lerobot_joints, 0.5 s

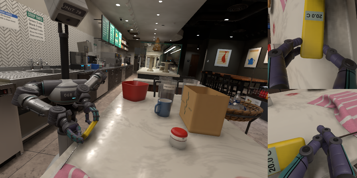R joints 97 13 68 51 15 14 7, 610 -56 901, 93 33 -18, 34 -94 0, 0, tips 0 16 93, 8 12 102, -8 8 101. L joints 120 -3 50 64 78 47 -81, 536 8 911, 83 3 -56, -52 -31 -80, 26, tips 0 18 95, 8 -19 96, -8 -19 96. Torso joints 169. Camera 1007 -164 1176, -76 61 -22, 61 79 8
{"right_j1.pos": 96.7, "right_j2.pos": 13.4, "right_j3.pos": 67.8, "right_j4.pos": 51.1, "right_j5.pos": 14.5, "right_j6.pos": 14.4, "right_j7.pos": 6.6, "right_grip.pos": 0, "right_thumb_x.pos": 0.0, "right_thumb_y.pos": 15.7, "right_thumb_z.pos": 93.3, "right_index_x.pos": 7.6, "right_index_y.pos": 12.1, "right_index_z.pos": 102.3, "right_middle_x.pos": -7.6, "right_middle_y.pos": 7.8, "right_middle_z.pos": 101.3, "left_j1.pos": 119.9, "left_j2.pos": -3.1, "left_j3.pos": 49.7, "left_j4.pos": 63.8, "left_j5.pos": 77.8, "left_j6.pos": 47.3, "left_j7.pos": -80.6, "left_grip.pos": 31, "left_thumb_x.pos": 0.0, "left_thumb_y.pos": 18.2, "left_thumb_z.pos": 95.0, "left_index_x.pos": 7.6, "left_index_y.pos": -18.9, "left_index_z.pos": 96.4, "left_middle_x.pos": -7.6, "left_middle_y.pos": -18.7, "left_middle_z.pos": 96.4, "t1.pos": 168.5}

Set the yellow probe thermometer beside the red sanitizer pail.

{"right_j1.pos": 100.9, "right_j2.pos": 10.4, "right_j3.pos": 61.0, "right_j4.pos": 53.5, "right_j5.pos": 23.9, "right_j6.pos": 16.8, "right_j7.pos": 5.6, "right_grip.pos": 0, "right_thumb_x.pos": 0.0, "right_thumb_y.pos": 21.4, "right_thumb_z.pos": 89.6, "right_index_x.pos": 7.6, "right_index_y.pos": 10.0, "right_index_z.pos": 102.0, "right_middle_x.pos": -7.6, "right_middle_y.pos": -5.5, "right_middle_z.pos": 99.3, "left_j1.pos": 123.2, "left_j2.pos": 1.5, "left_j3.pos": 48.3, "left_j4.pos": 72.2, "left_j5.pos": 74.7, "left_j6.pos": 46.5, "left_j7.pos": -76.0, "left_grip.pos": 13, "left_thumb_x.pos": 0.0, "left_thumb_y.pos": -9.3, "left_thumb_z.pos": 80.6, "left_index_x.pos": 7.6, "left_index_y.pos": 8.5, "left_index_z.pos": 83.8, "left_middle_x.pos": -7.6, "left_middle_y.pos": 5.0, "left_middle_z.pos": 85.9, "t1.pos": 168.5}
